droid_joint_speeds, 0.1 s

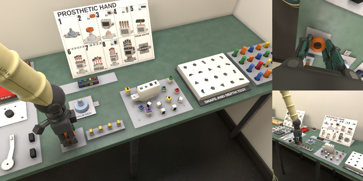R joints 138 -10 -14 130 58 -19 12, 553 -283 32, 0 0 -100, 95 30 0, 43. Torso joints 605. Base. Camera 185 -496 751, 62 -5 -78, -6 -100 2

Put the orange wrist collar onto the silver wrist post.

[0.08, -0.14, -0.17, -0.31, -0.50, -0.42, 0.52, 0.67, 0.001, 0.000, 0.000, 0.00]
